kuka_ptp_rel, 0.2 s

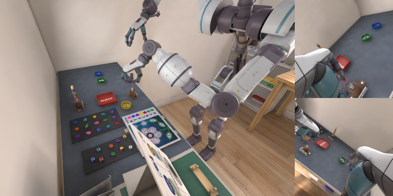R joints 30 146 -38 134 29 -1 101, 484 -497 261, 0 0 -100, 100 0 0, 119, tips 21 -13 152, 30 130 154, 6 130 155. L joints 76 4 -58 99 24 -89 37, 682 -240 102, 0 0 -100, -87 50 0, 0, tips 24 -43 134, 27 -71 136, 9 -56 79. Torso joints 438. Base. Camera 1036 446 557, -46 -66 -59, -83 55 3

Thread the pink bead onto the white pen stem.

L: PTP_REL {A1 -0.34, A2 0.08, A3 -0.17, A4 -0.17, A5 -0.27, A6 0.44, A7 -0.04}
